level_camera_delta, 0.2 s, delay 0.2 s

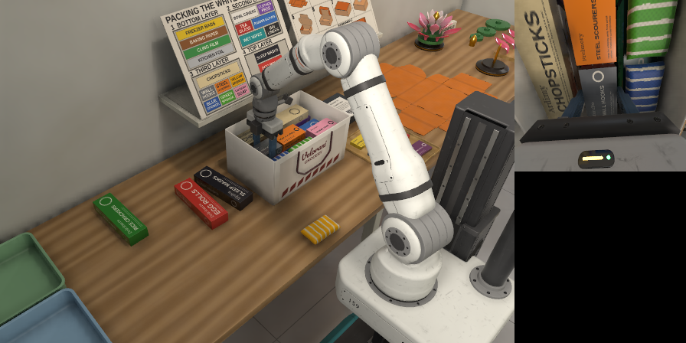R 22 859 1105, 0 100 -1, 68 -1 -74, 58. Base. Camera 986, 0 65 76, 100 0 0

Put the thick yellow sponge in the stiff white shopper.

R500503500500499500515 B500500500
